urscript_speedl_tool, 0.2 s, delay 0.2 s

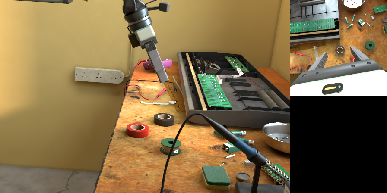R 59 246 995, 43 90 4, 9 0 -100, 90. Camera 1161, 2 31 95, 100 -6 0

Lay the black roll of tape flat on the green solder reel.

speedl(in_tool([-0.041, 0.000, 0.082, 0.00, 0.09, 0.00]), a=5)
rq_move(46)
